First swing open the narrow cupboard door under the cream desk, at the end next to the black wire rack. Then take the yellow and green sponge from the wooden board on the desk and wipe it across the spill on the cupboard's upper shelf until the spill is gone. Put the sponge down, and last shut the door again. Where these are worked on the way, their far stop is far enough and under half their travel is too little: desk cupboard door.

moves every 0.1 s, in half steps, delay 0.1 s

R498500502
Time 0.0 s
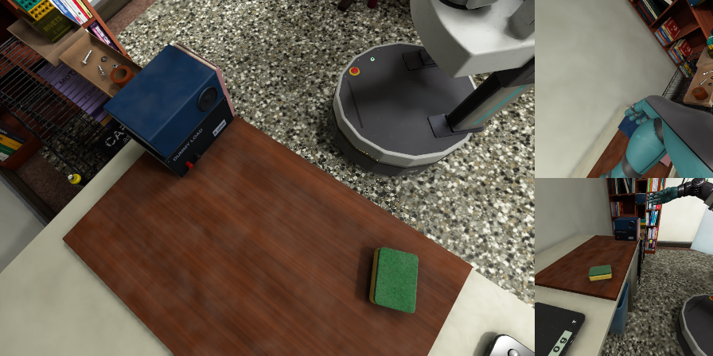C570 R484557356502515401401514500093t515490622i521603619m504605623r487605619l472601598e534559411

R497516506501500496500t500504500i500497501m500496500r500496500l500498501
R496540513504498488500t500507500i500494502m500493500r500493500l500495503
R495568517505496483500t500510500i500491503m500490500r500490500l500493504
R495590519506496477500t500510500i500490503m500489500r500490500l500493503
R495602519508498475500t500511500i500490502m500489500r500490500l501493503
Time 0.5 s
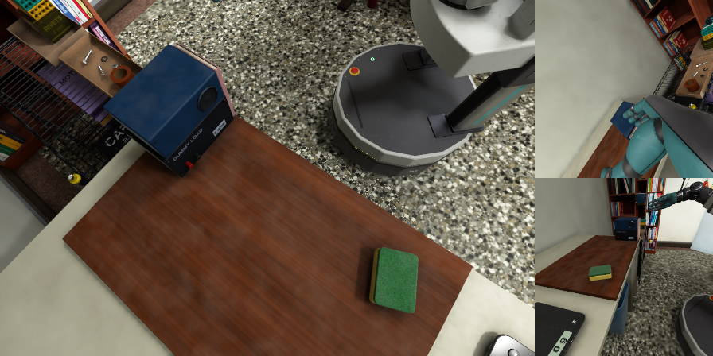C570 R484570359506517402403526499079t515500622i521594622m504594623r488595620l472594602e532566414

R495608515509498473500t500511500i500489501m500489500r500490500l501493503
R496608510506498475500t500510500i500489501m500489500r500489500l500494502
R497610506506500475500t500507500i500495500m500495500r500490500l500493502
R497610504506502475500t500506500i500496500m500495500r500496500l500492502
R498610500506502477500t500504500m500496500r500497500
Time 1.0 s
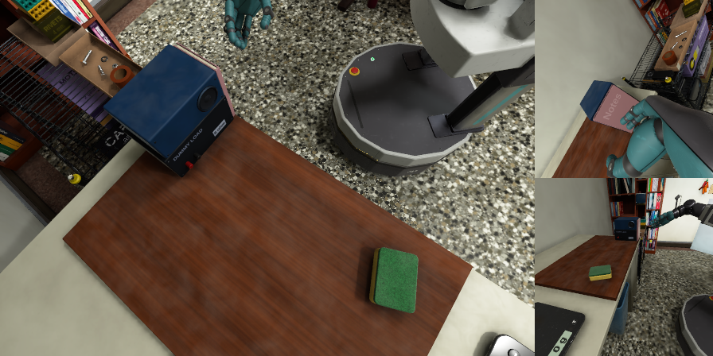C570 R484599361511520403412548500052t515514622i521581623m504581623r488580620l472583606e529583415

R501608496504504478500t500499500i500497500l500500501
R501608492504504478500t500500499l500499500
R504608490504506478500t500499500i500499500
R506610489504508478500t500507499i500496500m500498500
R510608488503508480500t500500501i500499500m500500499
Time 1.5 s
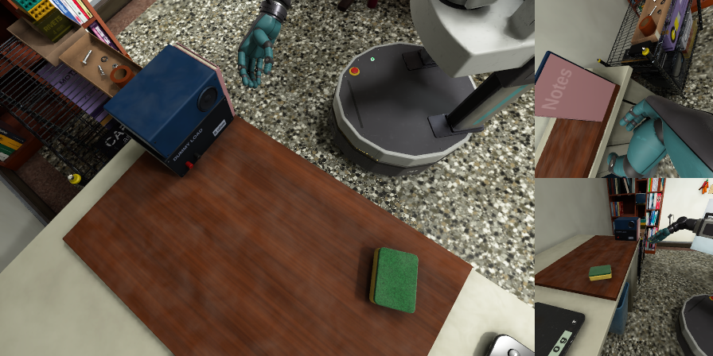C570 R485628359510519402423564504046t515517622i521578623m504578623r488578620l472580606e528603412

R512606488505510481500t500502500i500499500
R514606488505512481500t500499500i500502500m500501500
R516606488503512480500i500501500
R518606487503512480500t500499500
R520608487505512483500
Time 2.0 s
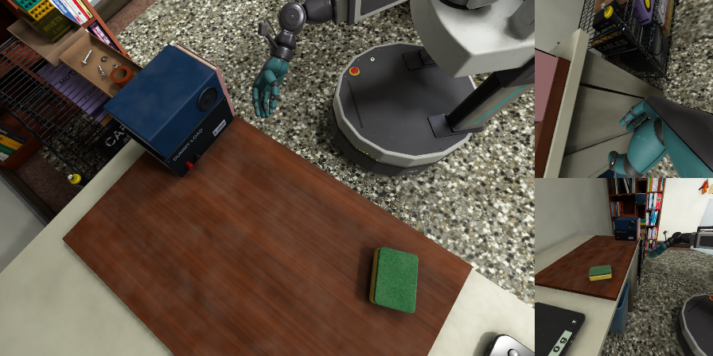C570 R489657355504519402437576512045t515517622i521578623m504578623r488578620l472580606e531622407

R522608488505512483500
R522606488503514482500
R522604488503514482500
R522606488505514483500
R522606489505512483500
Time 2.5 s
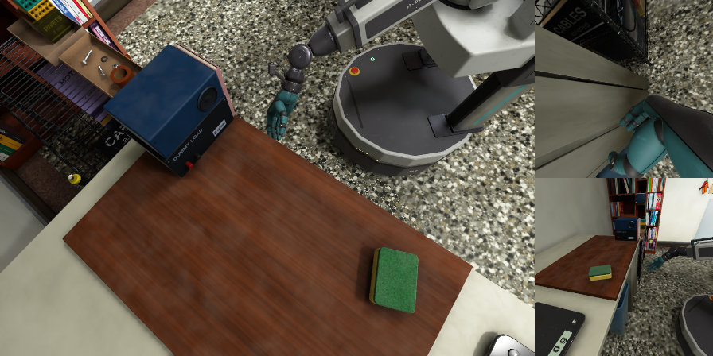C570 R494683352496521402450584520046t515517622i521578623m504578623r488578620l472580606e534638403

R522604488503512482500
R522606488503512480500
R522606488503512480500
R520606487503512482500
R519606485501512482500
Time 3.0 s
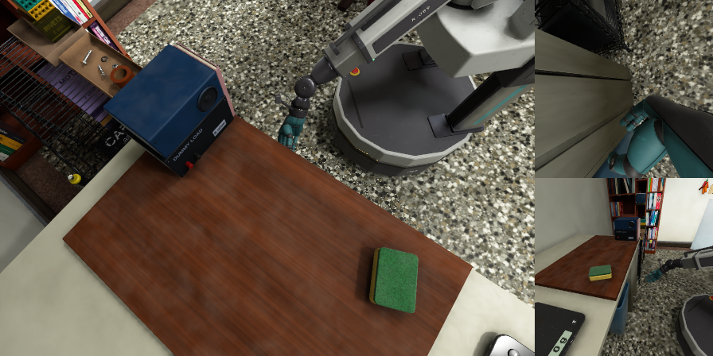C570 R500714348488524404468591527046t515517622i521578623m504578623r488578620l472580606e538663396

R519606485501512480500
R517604483503512480500
R516606478503512480500
R511606473501512480500
R508600467501510480500
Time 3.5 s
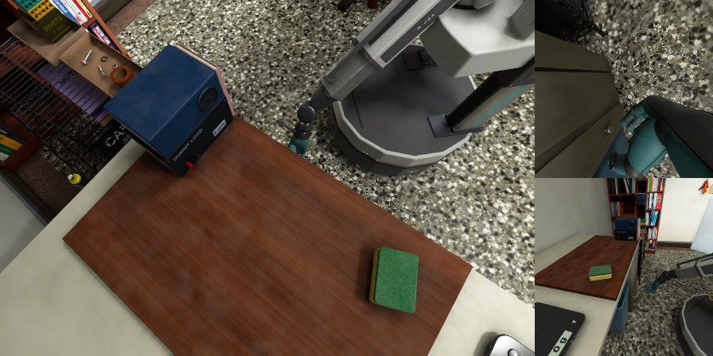C570 R504739343482527405486595529046t515517622i521578623m504578623r488578620l472580606e538681391

R502594462501510482500
R498578461503510484500
R497556467502508488500
R498530477501504492500
R497512491
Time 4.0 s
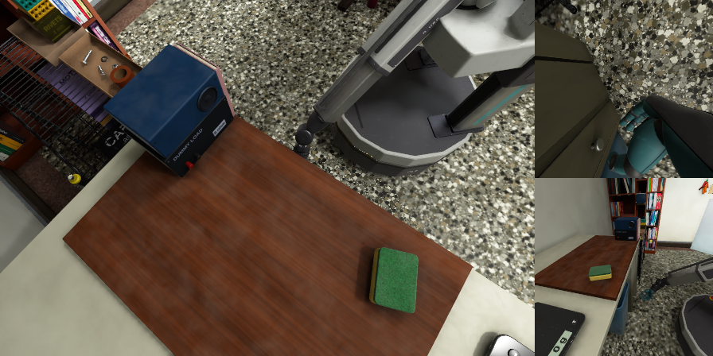C570 R504760333478530407502595530046t515517622i521578623m504578623r488578620l472580606e534701379

hold
hold
hold
hold
R491506478t500502500i500498500m500498500r500497500l500496501
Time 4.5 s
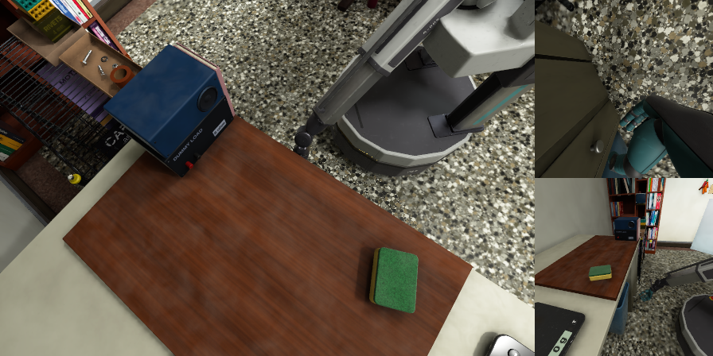C570 R504761333478531407502595531046t515517622i521578623m504578623r488578620l472580606e534701379

R483510455r500495500
R479512442t501509499i500495500m500498500
R479512444t500501500i500498500
R480510450t499500500i500498500
R482508461t500510498i500493499m500496499
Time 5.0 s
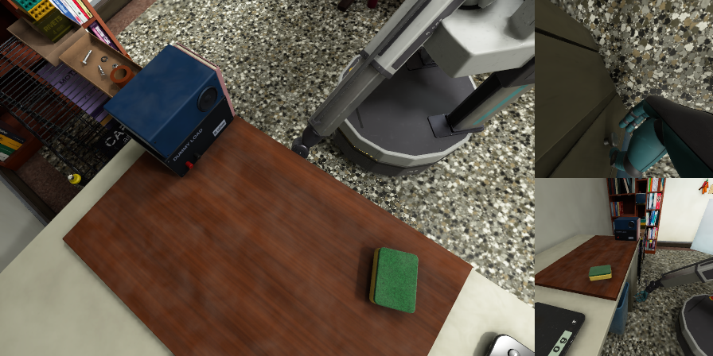C570 R499764320478531407502595531039t515521622i521574623m504576623r488574620l472576607e528705367

R489504478t500501500i500499500m500499500
Rt503501501i500499500m500499500
Rt504492502i500503500
Rt505491503m500499500
Rt504494503i500498500r500497500l500496500
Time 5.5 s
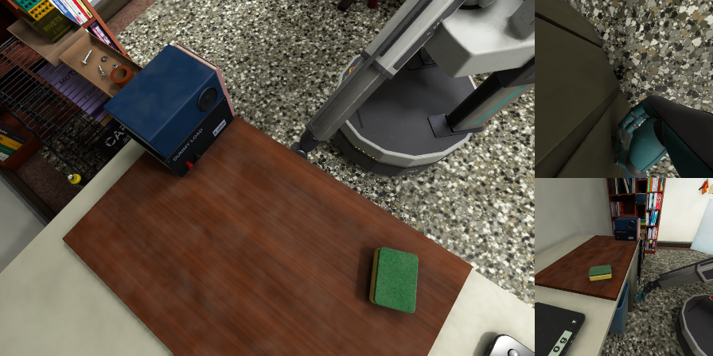C570 R498764318478530407502595531029t512528620i521572623m504574623r488574620l472576607e527706365

Rt504499502m500496500r500494500l500492500
Rt503499502i500496500r500494500
Rt503500502i500496500m500496500r500494500l500493500
Ri500496500m500496500r500494500l500494500
Rt504501501i500496500m500496500r500494500l500495500
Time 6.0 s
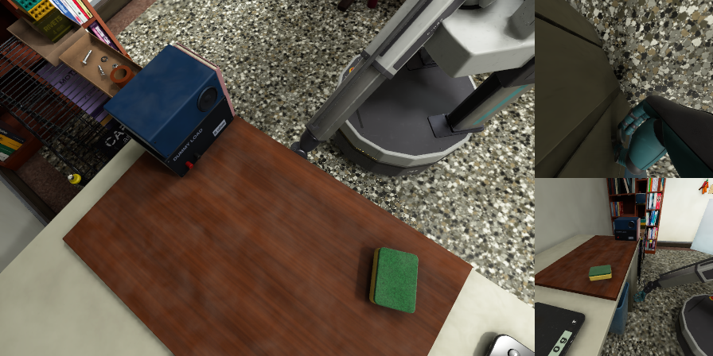C570 R498764318478530407502595530022t511530621i521567623m504568623r488565620l472565608e528706365

Rt504501501i500496500m500496500r500494500l500496500
Rt504502501i500496499m500496500r500494500l500497500
Rt504499501i500495499m500496500l500497500
Rt504497501i500501500m500496500l500497500
Rm500496500
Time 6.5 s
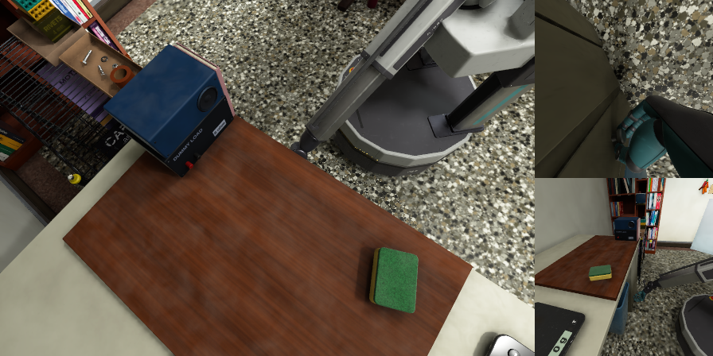C570 R498764318478530407502595530016t511532621i521563623m504562623r488557620l472560608e527706365

Rm500496500
Ri500501500m500496500
R497500495t504504500i500497500m500500499r500501500l500501500
Rt506516495i499490498m500498498
Rt507526489i499484496m500495497
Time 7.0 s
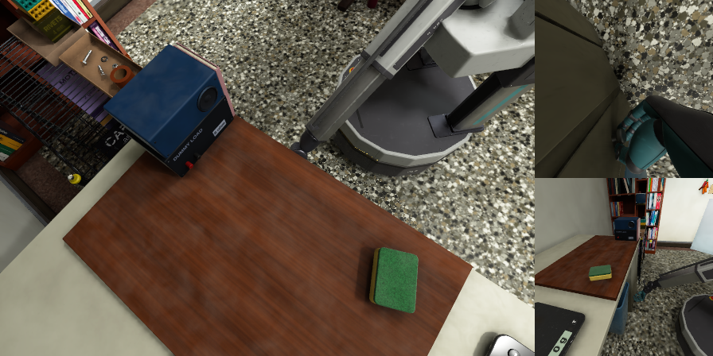C570 R498764317478530407502595531012t511534620i521563623m504558622r488558620l472559608e527706365

Rt507527488i499483495m500494498
Rt507526488i499482494m500494498r500499500l500499500
Ri499481494r500498500l500498500
Rt507526488i500480494
Rm501497499
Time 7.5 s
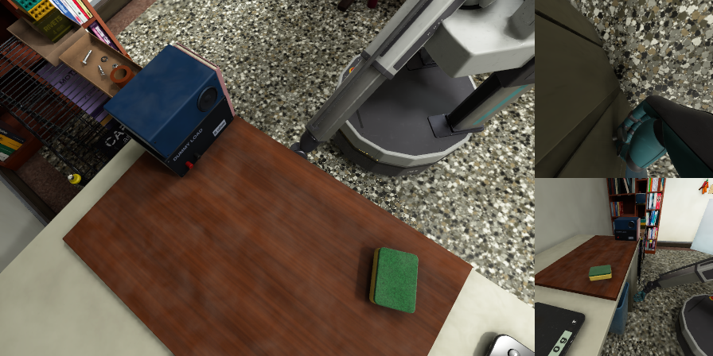C570 R498764317478531407502595531006t511537619i521563623m504553620r488556620l472558608e527705364

R500502502
R507502521500492502500
R515502545499482504500
R522502573499474506500
R523502591499470508500
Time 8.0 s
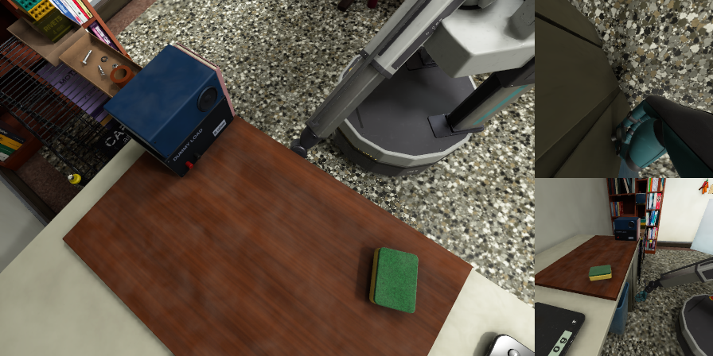C570 R502764325488530405497595531006t511536620i523562623m505552620r488556620l472558608e528705372

R514502596499470508500
R504502598499468508500
R492502598497468508500m500499500
R484502599497468508500t509527487i497483495m500497499
R472502597497470508500
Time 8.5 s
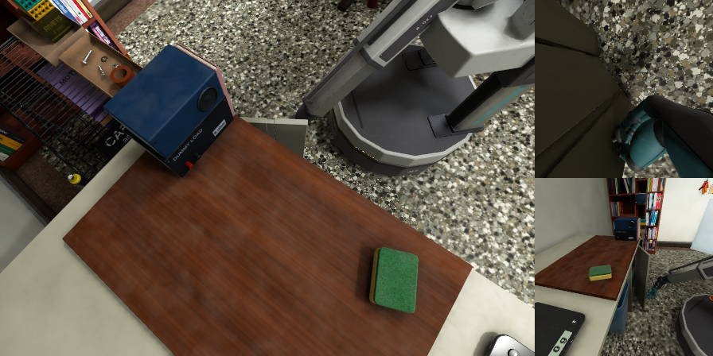C570 R506764350515527405483595525006t509536620i522561623m504552620r488556620l472558608e523706396

R462502593497470508500
R453502589495470507500
R443502586495468507500
R434502578495470505500
R430500569495472505500
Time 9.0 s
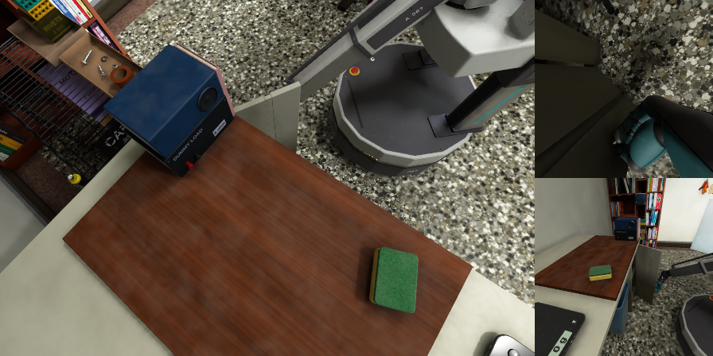C570 R498764373542524412473595514006t506536619i520561622m504553621r488556620l472558608e505709417

R439500551495476503500
R450502532495484503500
R469500513497492504500
R484500499
hold
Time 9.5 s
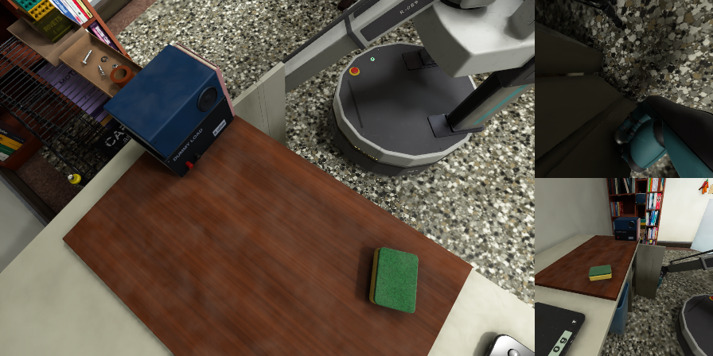C570 R489764383553522418471595507005t505537619i520561622m504553621r488556620l472558608e493711424

hold
R491500494t507514495i500492498m500498499
Rt500499500i500499500m500499500
R491500494i500501500m500501500r500501500l500501500
R492498497
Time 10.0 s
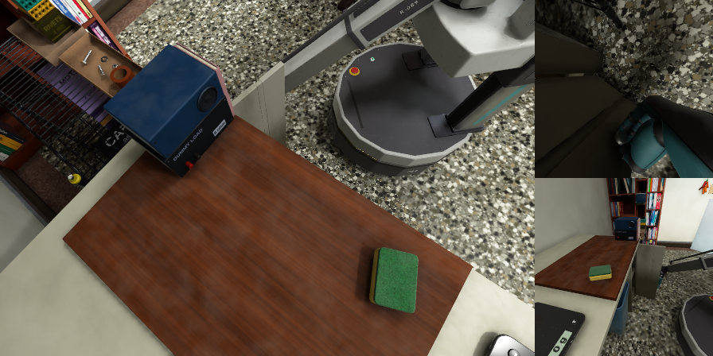C570 R489764382553523418470595507008t503536618i520561622m504556622r488556620l472558608e492711424

R494498499t503499501i500502500m500500499r500502500l500502500
Rr500502500l500502500
R496498499t505495501i500505500m501503499r500505500l500506500
R496496501t509489503i500509501m500512500r500506499l500509500
R495496503t514484504i500512500m501511499r500510500l499511500
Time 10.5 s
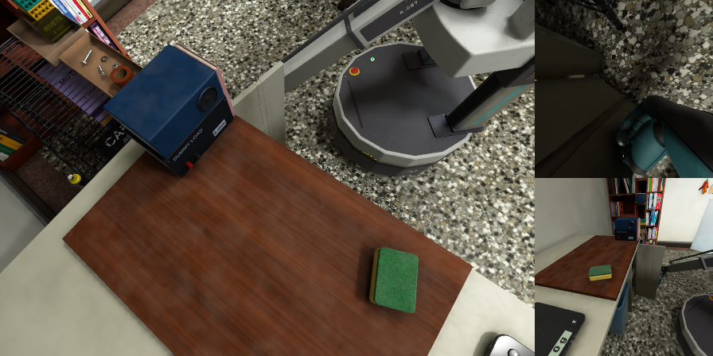C570 R488764383552523418470595507013t502535618i520565623m504560622r488560620l472563608e492711424

Rt515481503i500512500m500516500r500513500l500510500
R500500502t508486501i500510499m500513500r500516500l500513499
Rt502489500i500509499m500512501r500514500l501513498
Rt498492500i501510500m500510501r500513500l501512497
Rt498492501i501510500m500511501r500511500l500509497
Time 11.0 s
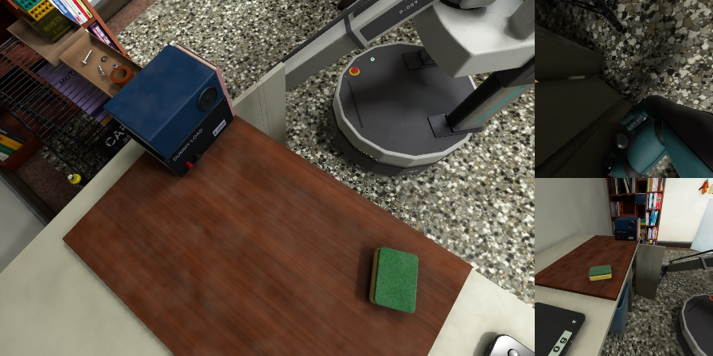C570 R487764383552523418470595507058t517510622i521584623m504583623r488583620l472584606e492710425

Rt498491500i500510499m500511500r500511500l500510497
Rt499490500i500510498m500511500r500510500l499509496
Rt500489500i500510498m500511500r500510500l500509496
R497496506t500489500i500509497m500511500r500511500l500507496
R488486520t500491500m500508500r500509500l500506497
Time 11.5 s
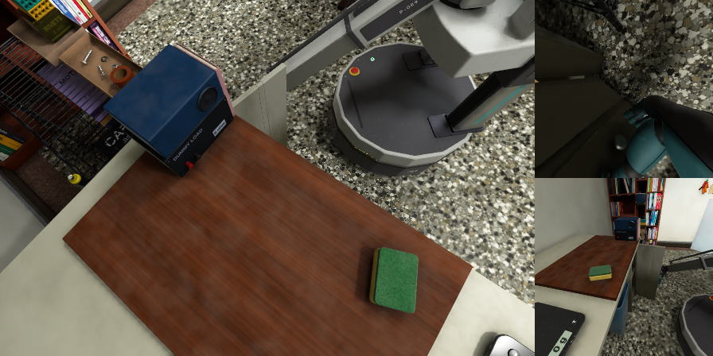C570 R487763383552523418470595507090t515495622i521600620m504600623r487600620l472598600e491710425

R478472535502500502500
R472448536507498507500m500502500
R469424529511496510500
R467406525512496514500
R466398521514496514500
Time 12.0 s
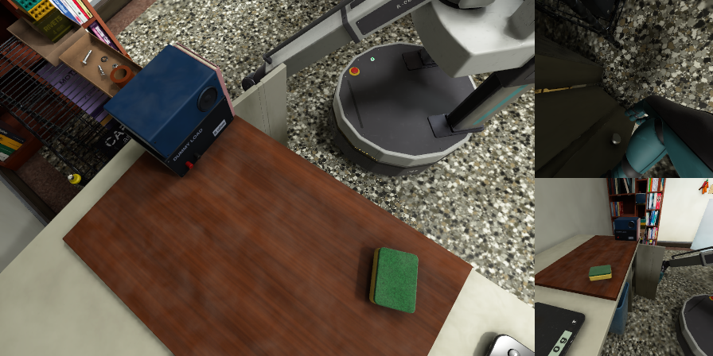C570 R480748392552532421463592513093t515490622i521603619m504605623r487605620l472601599e488693430

R466392519514496514500r500501500
R469392517512496514500
R471392517510496514500
R471392515510494512500
R474392512508494512500
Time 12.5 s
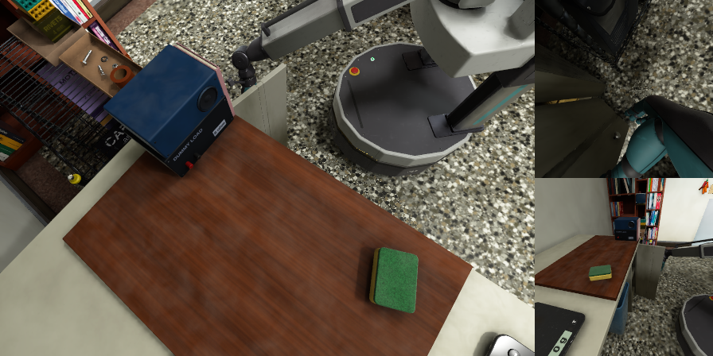C570 R473723397549547427451585521093t515490622i521603619m504605623r487606619l472601599e487668429

R476392508508496512500
R479390507508496512500
R481390505508496512500
R486388502509494510500
R488388496509494510500
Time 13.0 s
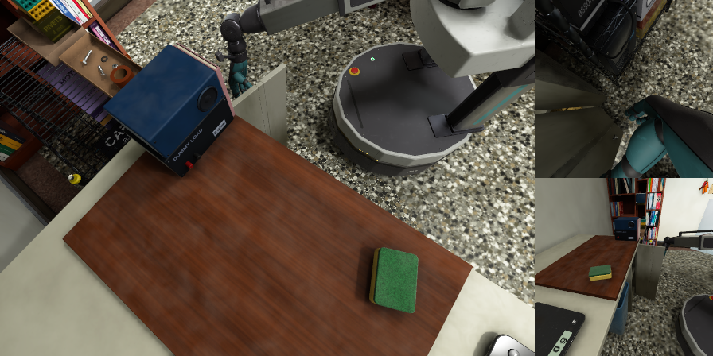C570 R466691399546560434441576527093t515490622i521603619m504605623r487606619l472601599e486634427

R493390493507496509500
R496390487507496509500
R501390482507496509500
R506390477509496510500
R513394470507496509500
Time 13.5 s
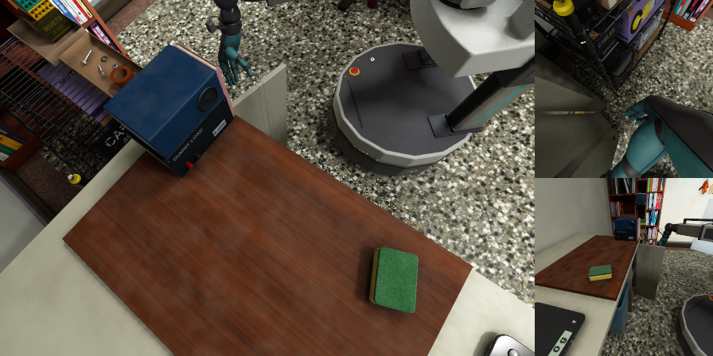C570 R466661396542569441433567531093t515490622i521603619m504605623r487606619l472601599e491607421

R516396464507496509500
R524402455506496511500
R529406446506496511500
R535414437504496511500
R540420432504496511500
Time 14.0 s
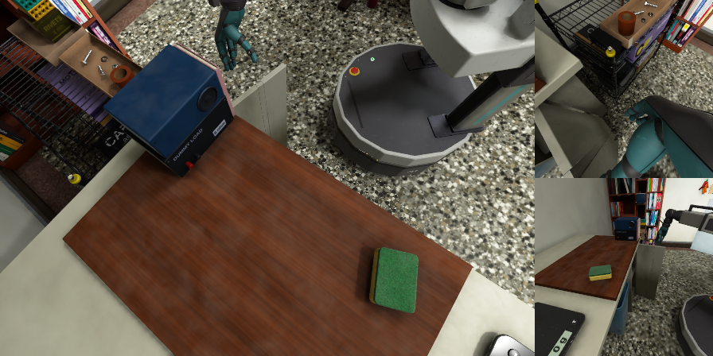C570 R471638385536577447426558533093t515490622i521603619m504605623r487606619l472601599e499589411

R545428424504496513500
R548436419502498512500
R550446417502498512500
R553452414500496512500
R555458412500496512500
